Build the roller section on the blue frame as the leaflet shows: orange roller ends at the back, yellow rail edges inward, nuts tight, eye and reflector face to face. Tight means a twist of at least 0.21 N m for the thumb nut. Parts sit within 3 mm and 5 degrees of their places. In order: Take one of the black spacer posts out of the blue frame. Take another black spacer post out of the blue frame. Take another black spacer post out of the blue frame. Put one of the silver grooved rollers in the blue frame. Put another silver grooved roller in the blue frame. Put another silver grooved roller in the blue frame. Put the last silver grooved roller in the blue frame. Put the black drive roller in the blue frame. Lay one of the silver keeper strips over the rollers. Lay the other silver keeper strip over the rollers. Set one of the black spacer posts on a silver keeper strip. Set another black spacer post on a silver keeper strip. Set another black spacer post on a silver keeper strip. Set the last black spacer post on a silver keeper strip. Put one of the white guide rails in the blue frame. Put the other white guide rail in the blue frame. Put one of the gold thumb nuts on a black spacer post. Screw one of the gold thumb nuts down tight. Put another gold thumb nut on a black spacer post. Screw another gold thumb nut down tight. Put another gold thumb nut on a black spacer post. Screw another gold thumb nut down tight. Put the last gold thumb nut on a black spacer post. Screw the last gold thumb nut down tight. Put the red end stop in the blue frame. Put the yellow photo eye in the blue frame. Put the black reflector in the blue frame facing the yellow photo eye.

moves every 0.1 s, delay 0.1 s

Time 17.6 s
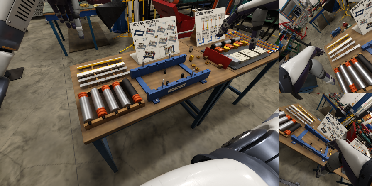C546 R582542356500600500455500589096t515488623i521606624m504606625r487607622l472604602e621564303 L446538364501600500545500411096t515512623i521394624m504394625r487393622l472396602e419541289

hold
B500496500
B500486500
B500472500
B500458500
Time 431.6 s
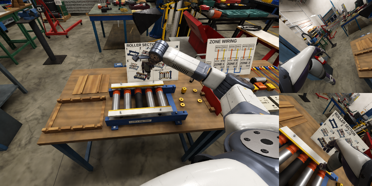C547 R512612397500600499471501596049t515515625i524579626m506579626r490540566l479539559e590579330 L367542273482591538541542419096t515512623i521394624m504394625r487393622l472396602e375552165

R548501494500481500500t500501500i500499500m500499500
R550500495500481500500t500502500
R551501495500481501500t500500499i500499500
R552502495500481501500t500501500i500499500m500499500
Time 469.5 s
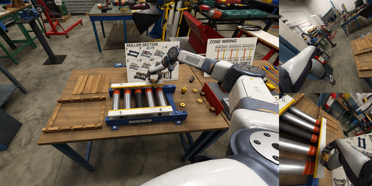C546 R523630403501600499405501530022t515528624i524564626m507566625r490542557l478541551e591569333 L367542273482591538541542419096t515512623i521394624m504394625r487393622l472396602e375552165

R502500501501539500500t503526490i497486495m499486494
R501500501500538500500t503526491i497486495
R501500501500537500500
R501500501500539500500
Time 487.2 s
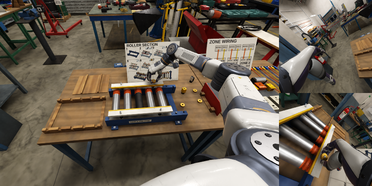C546 R523630403500600500400500491021t515527624i525563626m505565625r490540559l479540554e582571337 L367542273482591538541542419096t515512623i521394624m504394625r487393622l472396602e375552165

R500500500500511500500
R500500500500521500500r500501498l500501498
R500500501500529500500
R500500501500535500500
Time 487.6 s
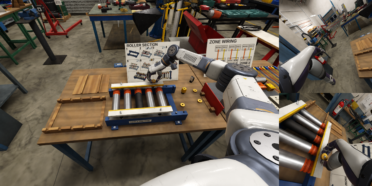C546 R523630403500600500401500511021t515527624i525562626m506565625r490542557l479541552e586570335 L367542273482591538541542419096t515512623i521394624m504394625r487393622l472396602e375552165

R500500501500538500500r499501499e524487488
R501500501500539500500
R501500501500538500500
R501500500500538500500
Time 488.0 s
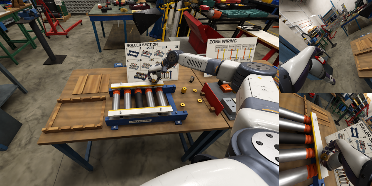C546 R523629403500600500418500558021t515527624i525562625m506565625r490542556l478542551e595566330 L367542273482591538541542419096t515512623i521394624m504394625r487393622l472396602e375552165

R500501500500538500500
R501500500500540500500
R501500500500541500500
R501500500500544500500
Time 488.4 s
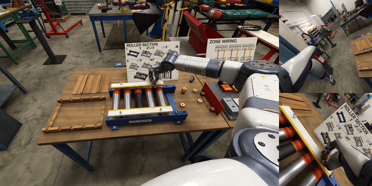C547 R523629403500600500459500591021t515528624i525562625m506565625r490543556l478542551e597564329 L367542273482591538541542419096t515512623i521394624m504394625r487393622l472396602e375552165

R501500500500549500500
R501501500500553500500
R501501500500554499500
R501500499500554499500e457508520
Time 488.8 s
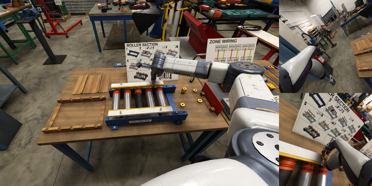C547 R523629403499600500524500597021t515528624i525562625m506565625r490543556l478542551e590567333 L367542273482591538541542419096t515512623i521394624m504394625r487393622l472396602e375552165

R501500499499554499500
R501500499499554500500
R501500499499554500500
R501500498500550499500e455507509
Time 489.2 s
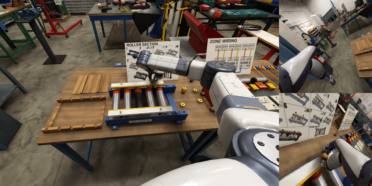C547 R523629403499600500583501555021t515528624i525562625m506565625r490543556l478542551e573571340 L367542273482591538541542419096t515512623i521394624m504394625r487393622l472396602e375552165

R500501497500543499500
R500501498500534499500
R500500498499525500500
R500500498499517500500
